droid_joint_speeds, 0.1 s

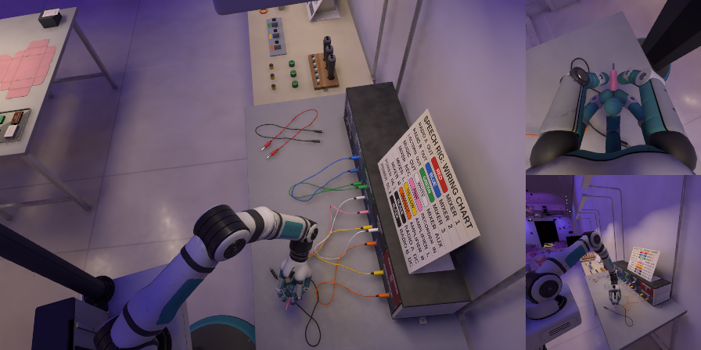R joints -25 58 93 -21 68 -52, 464 94 974, -39 -54 -74, -14 83 -54, 21, tips 0 -24 147, 23 -8 147, 3 10 143, 12 -17 93, -10 0 143. Torso joints 876. Base. Camera 456 -217 2225, 2 54 -84, 96 -24 -13

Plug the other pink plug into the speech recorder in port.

[0.02, 0.03, -0.08, -0.04, 0.04, -0.05, 0.89, 0.000, 0.000, 0.000, 0.000, 0.000, 0.000, 0.000, 0.000, 0.000, 0.000, 0.000, 0.000, 0.000, 0.000, 0.000, 0.000, 0.000, 0.000, 0.00]
